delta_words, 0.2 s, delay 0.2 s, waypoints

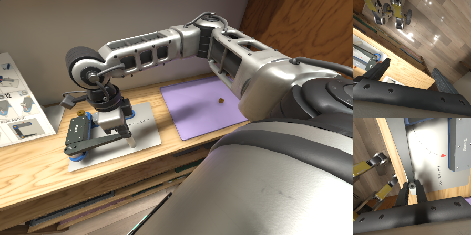R -163 324 216, 0 100 0, -33 0 94, 18. L -404 79 -92, 0 100 0, -74 0 -67, 110. Base. Head -42 50. Camera 433, 0 77 64, 100 0 0

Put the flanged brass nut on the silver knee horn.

R up 6 tipleft 1 open 9 L near 1 E500500
